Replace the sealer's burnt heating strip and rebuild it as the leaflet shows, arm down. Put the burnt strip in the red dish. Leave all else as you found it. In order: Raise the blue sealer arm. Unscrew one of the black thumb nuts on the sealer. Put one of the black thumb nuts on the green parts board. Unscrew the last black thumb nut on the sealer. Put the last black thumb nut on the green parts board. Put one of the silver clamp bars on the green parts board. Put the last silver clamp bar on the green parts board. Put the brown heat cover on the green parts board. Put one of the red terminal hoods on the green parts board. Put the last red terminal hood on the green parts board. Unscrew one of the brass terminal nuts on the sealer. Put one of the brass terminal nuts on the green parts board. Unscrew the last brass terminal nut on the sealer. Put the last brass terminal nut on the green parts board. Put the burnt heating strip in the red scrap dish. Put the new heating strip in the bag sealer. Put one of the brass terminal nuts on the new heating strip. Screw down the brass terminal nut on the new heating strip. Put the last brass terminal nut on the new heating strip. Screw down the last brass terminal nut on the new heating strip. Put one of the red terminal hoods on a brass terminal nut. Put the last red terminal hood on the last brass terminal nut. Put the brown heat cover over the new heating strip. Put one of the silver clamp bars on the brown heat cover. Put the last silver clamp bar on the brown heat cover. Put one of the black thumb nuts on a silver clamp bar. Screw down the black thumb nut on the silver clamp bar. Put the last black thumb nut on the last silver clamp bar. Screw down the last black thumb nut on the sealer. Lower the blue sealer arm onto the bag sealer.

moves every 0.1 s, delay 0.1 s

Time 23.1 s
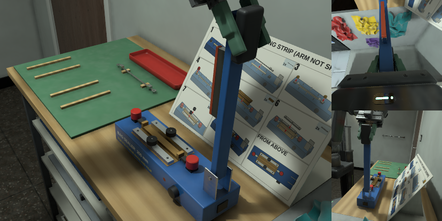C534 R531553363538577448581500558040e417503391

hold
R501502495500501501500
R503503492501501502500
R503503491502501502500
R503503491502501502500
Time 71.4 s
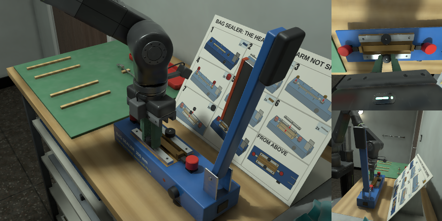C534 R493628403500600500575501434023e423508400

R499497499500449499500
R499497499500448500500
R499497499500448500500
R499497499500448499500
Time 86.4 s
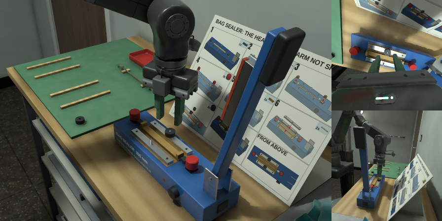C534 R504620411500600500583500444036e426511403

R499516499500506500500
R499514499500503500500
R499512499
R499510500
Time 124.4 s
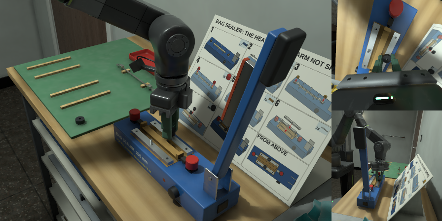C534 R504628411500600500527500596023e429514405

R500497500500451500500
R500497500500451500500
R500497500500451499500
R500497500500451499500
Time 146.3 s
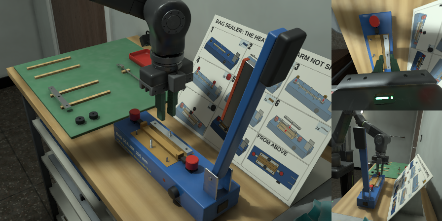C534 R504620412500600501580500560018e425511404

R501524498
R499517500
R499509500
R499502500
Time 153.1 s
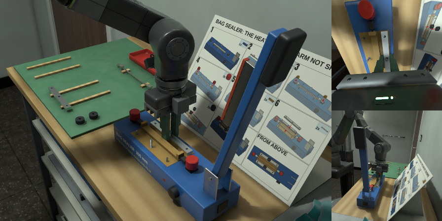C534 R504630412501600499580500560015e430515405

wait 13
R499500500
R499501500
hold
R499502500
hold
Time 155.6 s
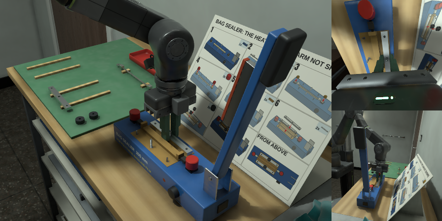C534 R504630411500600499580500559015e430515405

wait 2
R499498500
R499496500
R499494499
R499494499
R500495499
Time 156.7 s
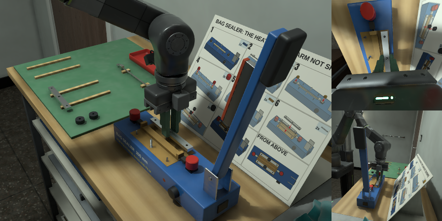C534 R504627412500600499580500559015e428514405

R499491500
R499491500
R499492499
R499494499
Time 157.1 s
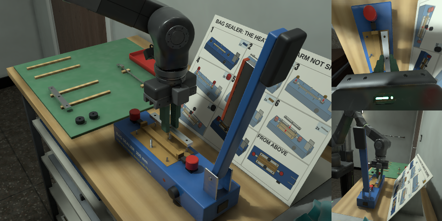C534 R504623411500600499580500559015e427512404

hold
hold
hold
R499491500
R498482501
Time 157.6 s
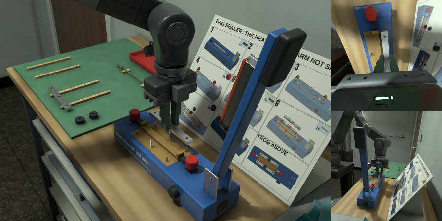C534 R504622411500600499580500559015e426512404

R490479508
R480483516
R470490526
R463498532
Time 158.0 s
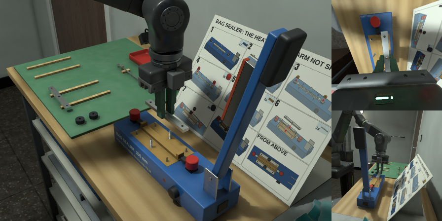C534 R498615416501600499580500559015e418506406

R459502534
R459503535
R459503535
R459503535
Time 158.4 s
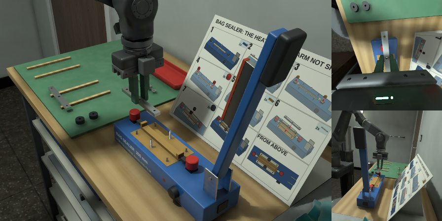C534 R481616432501600499580500559015e408501412

R459502535
R460502535
R460502535501501500500
R460502534
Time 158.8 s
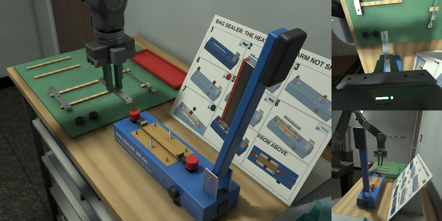C534 R465617447501600499581500559015e399499417

R460502534
R460502535
R459502534
R460503534
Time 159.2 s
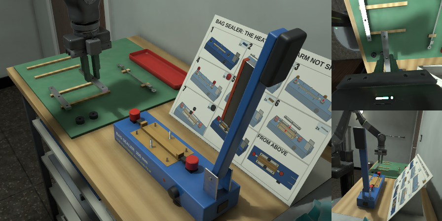C534 R447618463501600499581500559015e390498423

R463509532
R467518528
R478528517500501501500
R490533507
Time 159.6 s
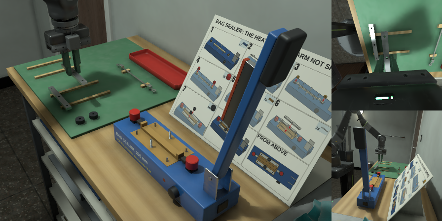C534 R433624476501600499581500559015e386500432

R498533501
R499528499
R499520499
R500512499
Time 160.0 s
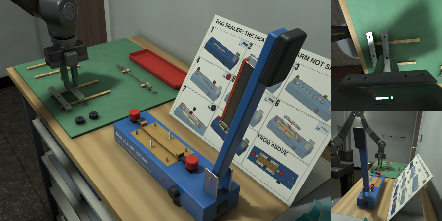C534 R431638477500600499581501558015e390506439

R500505498
hold
hold
hold
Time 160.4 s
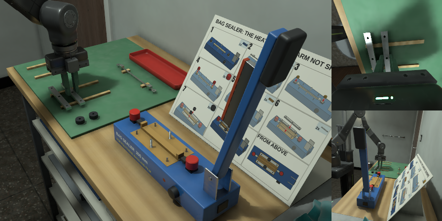C534 R431640477500600499581500558015e390507440

R500500499
R500501499
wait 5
R500499499500500500515
R500499499500500500511
hold
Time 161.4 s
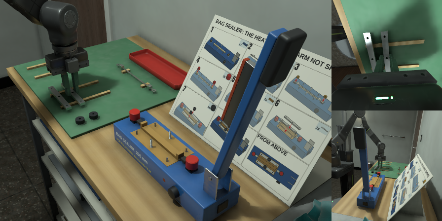C534 R431640477500600499581501558015e391507440

hold
hold
hold
hold
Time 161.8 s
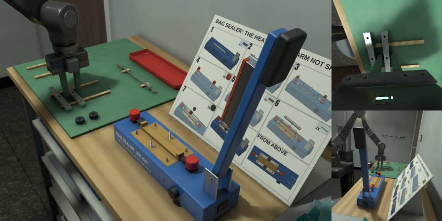C534 R431640477500600499581501558026e391507440

hold
R499491499
R499483499500500500495
R500477498
R500473498
R500466499500500500505
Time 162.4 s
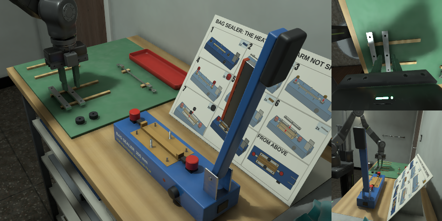C534 R431633477500600499581501558026e388503435

R502461497
R512464487
R523471475
R531483467
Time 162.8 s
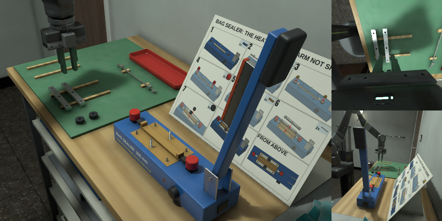C534 R435618474500600499581500558021e385497424

R535494463500499500500
R536499462
R537499462
R537499462
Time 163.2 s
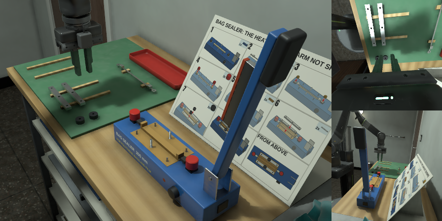C534 R449615458500600499581500559021e392496418

R537500462
R536500462
R535500462
R535500462500499499500
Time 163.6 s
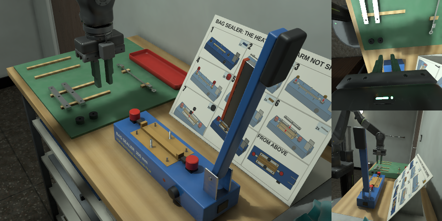C534 R465615442500600499581501559021e401498413

R536499462
R536499462
R536499463500500500500
R536499463
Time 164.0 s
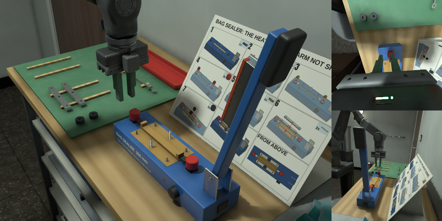C534 R481615426500600500580500560021e410501407

R535500463
R532505465
R528511469
R517520481
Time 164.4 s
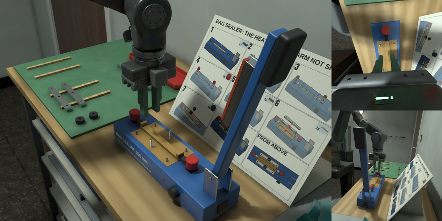C534 R495616411500600500580500560021e420506402

R507526492
R500524499
R499517500
R499508500
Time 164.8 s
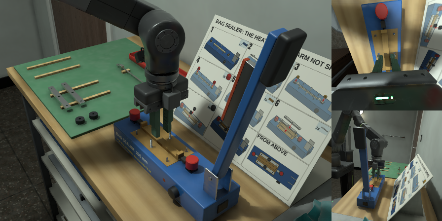C534 R499626408500600500580500560021e426511403

R499502500
hold
hold
hold
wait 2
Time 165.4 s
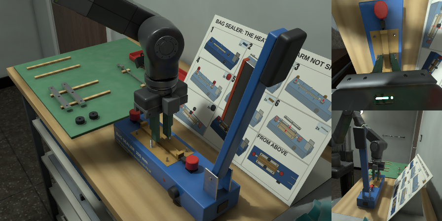C534 R499628408500600500580500560021e426511403

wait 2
R499500499
R499501499
R499501499501500500500
R498501499
R498501499
R499502499
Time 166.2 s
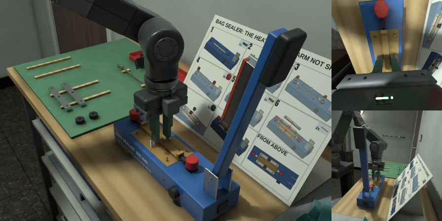C534 R498628407500600501580500560021e426511402

R499502499
R499502499
R499502500
R499502500
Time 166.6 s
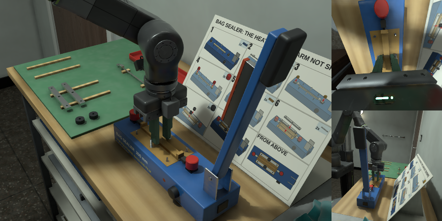C534 R498629407500600501580500560021e427512403

R499502500
R499502499
hold
hold
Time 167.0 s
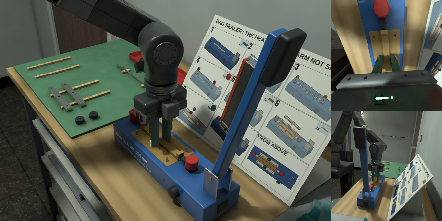C534 R498631407500600501580500560021e427512403

hold
R499499500500499500479
hold
R499500500500500500500
hold
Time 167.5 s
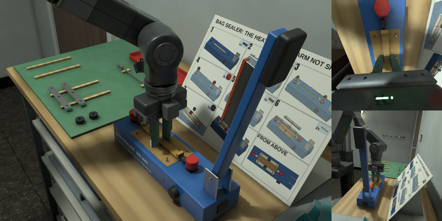C534 R498631407500600500580500560021e427512403

hold
hold
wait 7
R499497499
R499496499
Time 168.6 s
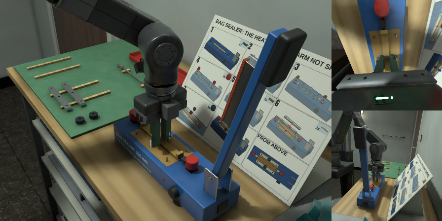C534 R498631407500600500580500560015e427512403

R499495499
R499495500
R499494500
R499494500
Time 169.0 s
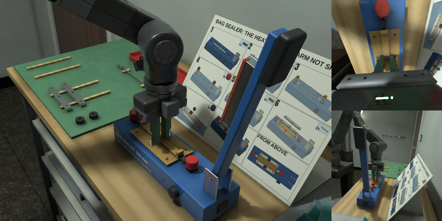C534 R498629407500600500580500560015e426511402

R499493499
R500492499
R500492500
R499492500
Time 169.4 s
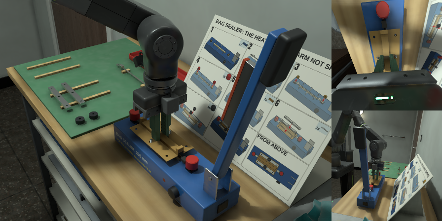C534 R498626407500600500580500560015e425510402

R499491499
R499492499
R499495500
R499498500
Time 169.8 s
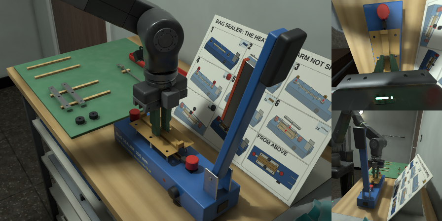C534 R498623407500600500580500560015e423509402

hold
hold
R499490499
R498480501
R493475508
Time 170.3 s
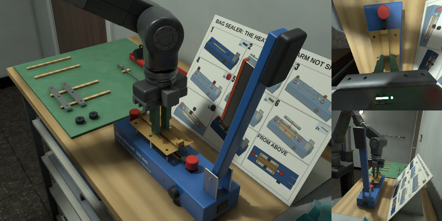C534 R498620407500600500580500560015e422507401

R487478517
R479487529
R473496538
R469501543
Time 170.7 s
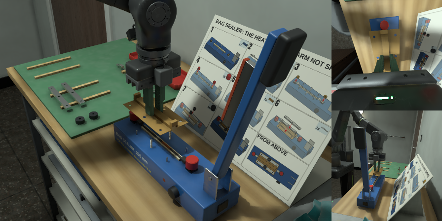C534 R492613417500600500580500560015e414503405

R468502543500501500500
R468503543
R469503543
R469502544
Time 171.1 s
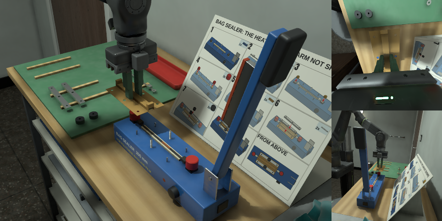C534 R479614436500600500581500559015e406501413

R469502544
R469502543
R468503543501501501500
R468502544
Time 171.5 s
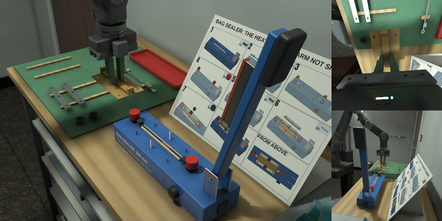C534 R466616455500600500581500559015e400501421

R468502544
R468502543
R468504542
R471511539
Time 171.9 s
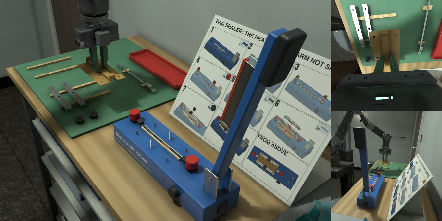C534 R452617474500600500581500558015e394502429

R476521533
R485530519
R494533507
R499532500
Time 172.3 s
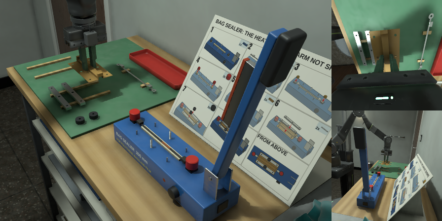C534 R444627486499600500581500559015e394508439

R500528499
R500520498
R500512498
R500505499
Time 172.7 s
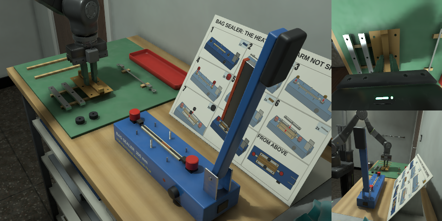C534 R444638486499600500581500559015e397512443

hold
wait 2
R500500498
R500501498
R500502499
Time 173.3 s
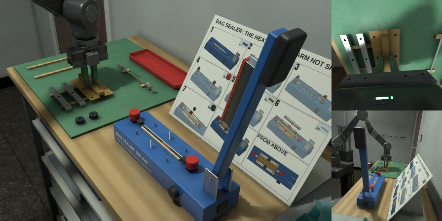C534 R444639486499600500581500559015e397513443

R500502499
R500502499
R500502498
hold
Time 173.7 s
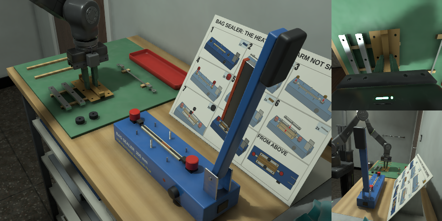C534 R444640486499600500581500559015e398513444

R499501499
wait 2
R499500499
R499499499500500500514
R499499499500500500510
hold
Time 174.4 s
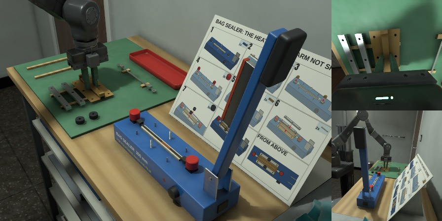C534 R444640486500600500581500559015e397513444

hold
hold
hold
hold
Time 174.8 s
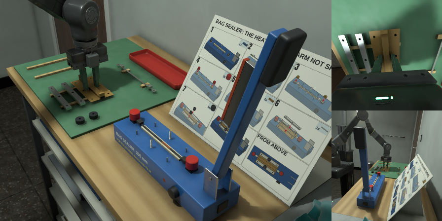C534 R444640486500600500581500559025e397513444

hold
R500491499
R500483499500500500515
R500476498
R500472498
R501465498
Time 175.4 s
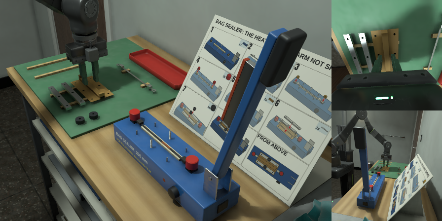C534 R444633486500600500581500559025e395509440

R503460495
R512465481
R521476467
R528488458
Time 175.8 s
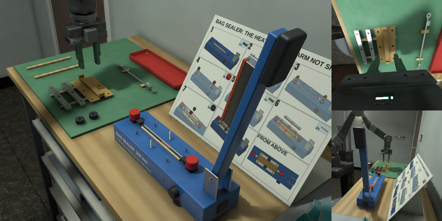C534 R448618481500600500581500559040e393502430

R529496455
R529500454
R529500454
R529499454
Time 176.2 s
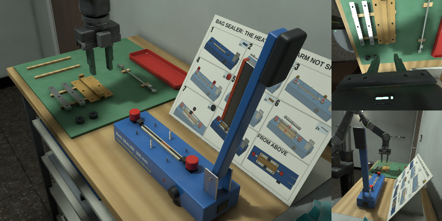C534 R460616462500600501581500559040e399501422

R530499455
R530499456
R529499456
R527502457
